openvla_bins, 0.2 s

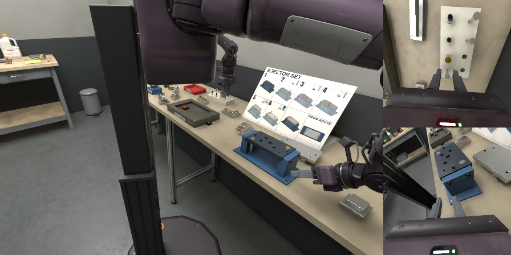R 343 149 642, -50 18 85, 86 4 50, 26. L 215 -206 1265, 0 87 49, 80 -29 53, 28. Base. Camera 510, 1 -87 -49

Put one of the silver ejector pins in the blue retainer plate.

128 128 128 128 128 128 60 128 128 128 128 128 128 0 128 128 128
